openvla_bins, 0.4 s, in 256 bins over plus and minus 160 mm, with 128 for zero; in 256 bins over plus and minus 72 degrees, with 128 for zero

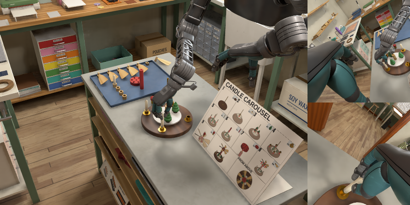R 38 58 1369, -2 82 57, -88 25 -40, 7, tips 15 35 124, 24 55 125, 6 57 125, -10 42 57. L 253 -87 969, -13 74 66, 77 49 -40, 96, tips 15 12 123, 21 -106 124, 4 -106 125, -13 -107 122. Base. Camera 956, -1 -81 -58

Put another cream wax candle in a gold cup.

128 140 137 128 128 128 0 128 128 128 128 128 128 128 128 128 128 128 128 128 128 128 128 128 128 255 128 128 128 128 128 128 128 128 128 128 128 128 128 128 128
